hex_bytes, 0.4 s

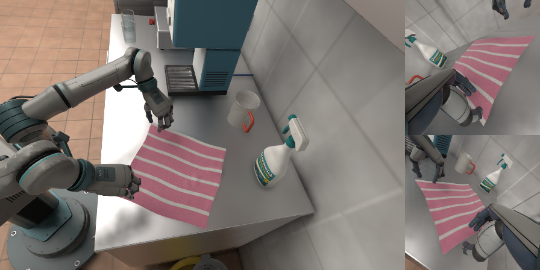R -130 573 222, -2 100 6, 97 1 24, 35, tips 15 23 122, 21 72 123, 4 73 123, -12 73 120, -27 74 108. L -68 627 475, -5 100 -1, -77 -3 64, 35, tips 15 -23 122, 21 -72 123, 4 -72 123, -12 -73 120, -28 -75 108. Camera 1572, 13 81 58, 99 -16 0

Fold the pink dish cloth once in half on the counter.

7F88018FA800800800A088008008008008008008008008008008008008008008007FE8008068008008009F3800800800800800800800800800800800800800800800
